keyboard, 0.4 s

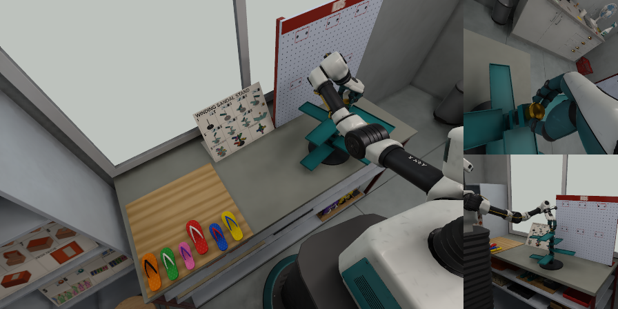R 417 686 769, 0 100 0, 100 0 8, 25, tips 15 26 124, 24 66 125, 6 66 125, -10 43 56, -22 42 51. Base. Camera 1025, -10 79 60, 99 12 0

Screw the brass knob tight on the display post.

> f1 q7 x1 thumb -5 -18 5 index 2 11 3 middle 0 9 3
